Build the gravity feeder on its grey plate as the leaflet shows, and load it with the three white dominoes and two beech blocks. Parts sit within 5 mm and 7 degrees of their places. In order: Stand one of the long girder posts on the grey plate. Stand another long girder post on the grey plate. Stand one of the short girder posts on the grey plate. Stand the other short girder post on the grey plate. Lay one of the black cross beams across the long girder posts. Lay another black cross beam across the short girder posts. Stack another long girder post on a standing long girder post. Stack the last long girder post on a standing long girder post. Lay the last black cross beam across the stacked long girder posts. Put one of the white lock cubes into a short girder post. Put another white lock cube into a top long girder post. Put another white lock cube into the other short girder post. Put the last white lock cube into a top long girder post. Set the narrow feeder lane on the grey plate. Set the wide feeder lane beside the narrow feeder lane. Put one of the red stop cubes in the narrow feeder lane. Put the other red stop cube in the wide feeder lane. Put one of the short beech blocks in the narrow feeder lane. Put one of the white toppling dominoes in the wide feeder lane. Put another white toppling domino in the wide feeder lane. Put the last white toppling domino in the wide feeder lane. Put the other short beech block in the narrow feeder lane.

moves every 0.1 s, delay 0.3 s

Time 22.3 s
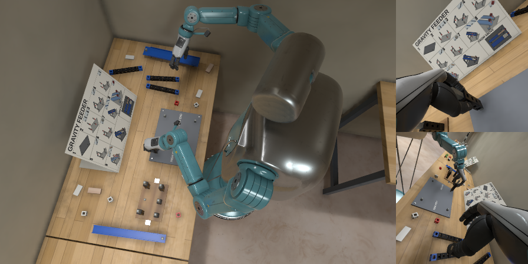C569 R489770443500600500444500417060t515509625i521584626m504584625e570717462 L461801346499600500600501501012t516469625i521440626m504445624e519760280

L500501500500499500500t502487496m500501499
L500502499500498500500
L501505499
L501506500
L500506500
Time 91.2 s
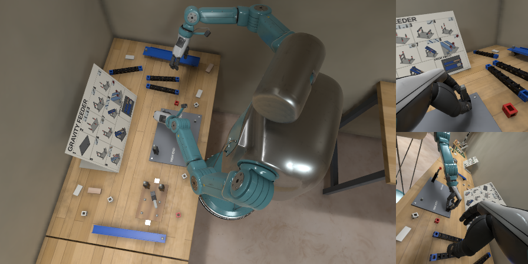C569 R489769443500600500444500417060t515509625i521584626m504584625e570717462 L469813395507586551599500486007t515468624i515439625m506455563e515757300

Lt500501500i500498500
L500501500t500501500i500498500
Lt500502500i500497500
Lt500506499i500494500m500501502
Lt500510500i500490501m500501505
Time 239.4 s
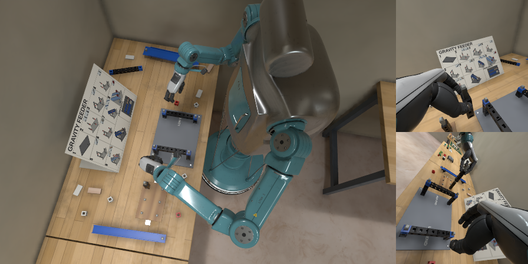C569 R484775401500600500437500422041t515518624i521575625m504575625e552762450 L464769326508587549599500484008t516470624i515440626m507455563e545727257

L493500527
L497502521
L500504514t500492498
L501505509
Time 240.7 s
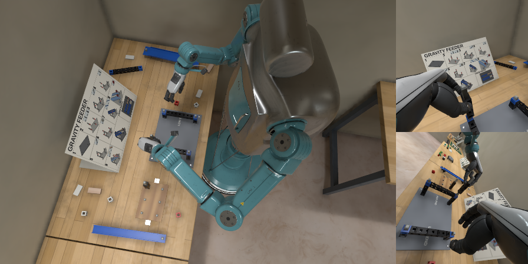C569 R484775401500600500437500422041t515518624i521575625m504575625e552762450 L461772346507587549599500485008t516470624i515440626m507455563e536735269

hold
L500501499
hold
hold
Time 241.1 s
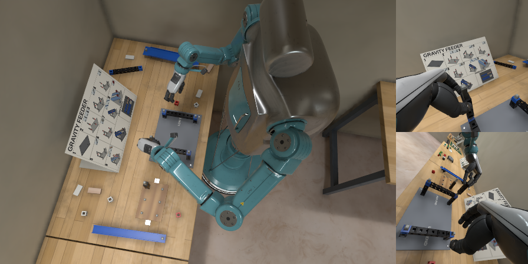C569 R484775401500600500437500422041t515518624i521575625m504575625e552762450 L461773345508586550598501483008t516470624i515440626m507455563e536735269

hold
L500501501
L500502501499500500500
L500504501
L499505500
L500506500t499492498i501510497
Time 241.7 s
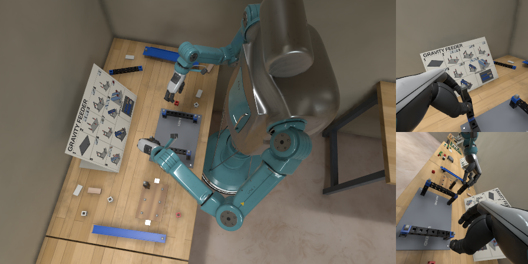C569 R485775401500600500437500422041t515518624i521575625m504575625e552762450 L461774345507586550598501483008t516470624i515440626m507455563e537735269

L500505500
L500505500
L500505499
L500506499
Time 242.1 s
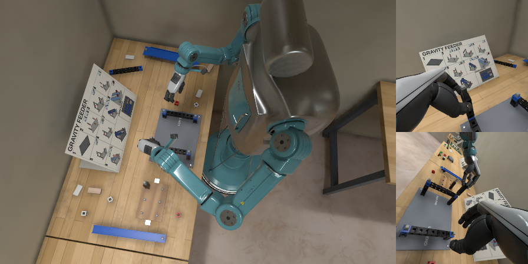C569 R484775401500600500437500422041t515518624i521575625m504575625e552762450 L461776345508587549598501483008t515470624i515440626m507455563e537735270

L499506499
L500505500
L501504500
hold
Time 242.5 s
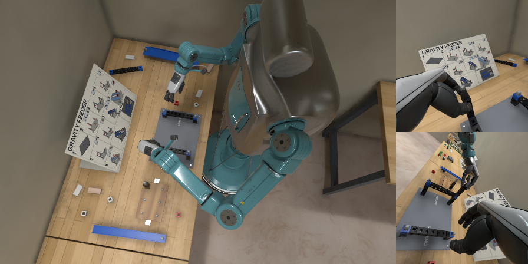C569 R485775401500600500437500422041t515518624i521575625m504575625e552762450 L460778345508587549598501483008t515470624i515440626m507455563e537736270

hold
Lt500496499i501505499
Lt500499500i500499500
Lt500501500
Lt500501500i500498500
Lt500502500i500498500
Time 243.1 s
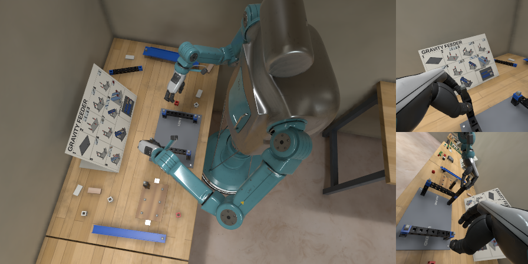C569 R485775401500600500437500422041t515518624i521575625m504575625e552762450 L460779345507587550598502483008t515470624i515440626m507455563e537736270

Lt500503500i499497500
Lt500508500i499491500m500501504
Lt500508500i500490500
Lt500504499i500493499m500501508
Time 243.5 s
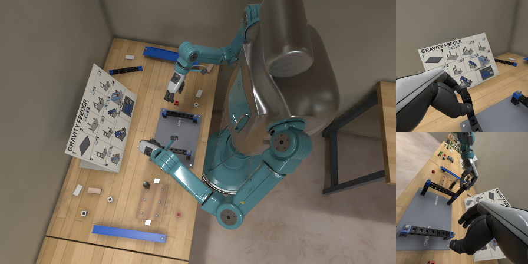C569 R485775401500600500437500422041t515518624i521575625m504575625e552762450 L461780345508587549598501483011t515472625i516437626m507455563e537736271

hold
Lm500500506
hold
L499499499
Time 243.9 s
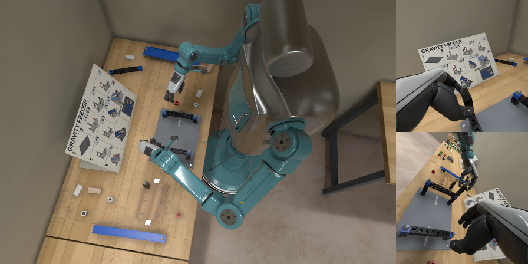C569 R484775401500600500437500422041t515518624i521575625m504575625e552762450 L461780345508587549598501483023t515480624i515428626m507456568e537737271

L499498496
L498496491t500500501m500500501e499493492
L498494487
L498494484
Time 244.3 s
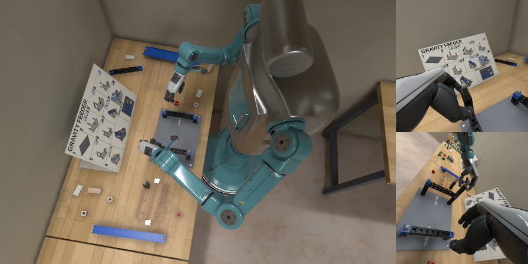C569 R484775401500600500437500422041t515518624i521575625m504575625e552762450 L460779345508587549598501483022t515479624i515427625m507457573e537736270

L499494484
L499495485
L498496489
L498497493
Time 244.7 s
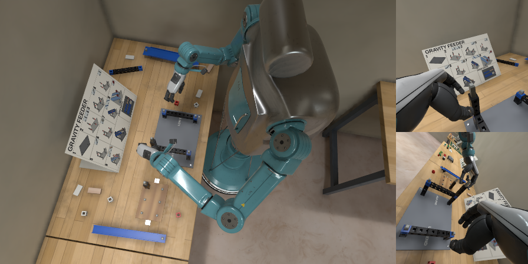C569 R484775401500600500437500422041t515518624i521575625m504575625e552762450 L460777340508587549598501483023t515479625i515427625m507457574e537734267

hold
L500500499
hold
hold
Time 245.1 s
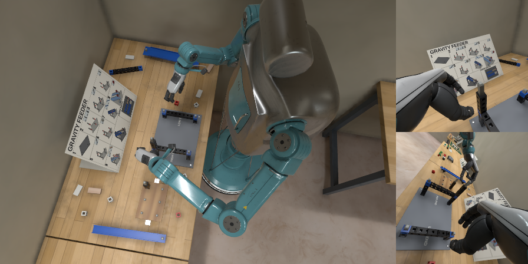C569 R484775401500600500437500422041t515518624i521575625m504575625e552762450 L459776335507587549598501483022t515479625i515427625m507457574e538732265

L499502492
L498505482
L496507469
L495508461500499499500
L494509458
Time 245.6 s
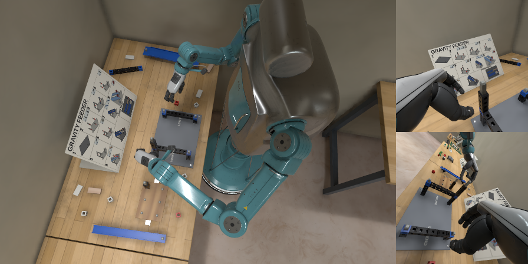C569 R484775401500600500437500422041t515518624i521575625m504575625e552762450 L458776333507587549598501483022t515479625i515427625m507457574e538731264

L494511458
L494512460500499500500
L495513464
L497518476
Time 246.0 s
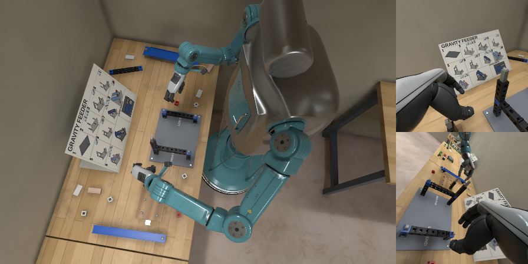C569 R484775401500600500437500422041t515518624i521575625m504575625e552762450 L456780317508587549599501483022t515479625i515427625m507457574e541729261

L499525488
L499527494
L498525495
L498522497
